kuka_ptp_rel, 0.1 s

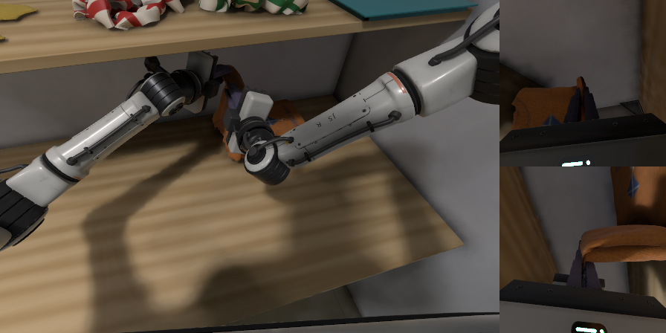R joints 101 11 -127 107 -3 -78 -121, 616 17 1000, 97 24 -8, -16 35 -92, 6. L joints 58 24 -58 86 19 -40 -64, 726 33 987, 87 -40 -30, 16 -35 92, 7. Torso joints 329. Base. Head -3 52. Camera 146 -4 1292, 62 -3 -78, -5 -100 0

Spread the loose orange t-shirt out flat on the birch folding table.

R: PTP_REL {A1 -0.62, A2 1.50, A3 0.08, A4 0.25, A5 -1.42, A6 0.81, A7 1.59}
R: GRIP(5.7)
L: PTP_REL {A1 0.91, A2 -1.20, A3 -0.92, A4 -1.14, A5 -0.01, A6 -1.25, A7 -0.86}
L: GRIP(6.0)
